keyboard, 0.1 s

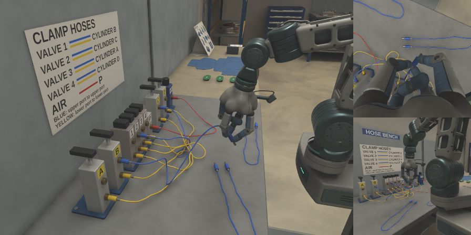R 160 422 707, -18 98 10, -64 -4 -77, 3, tips 0 -13 158, 31 0 159, 0 9 157, 23 0 99. Base. Camera 606, 0 46 89, 100 1 0

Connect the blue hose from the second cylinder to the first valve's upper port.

> a10 r5 s14 k2 e8 j3 x3
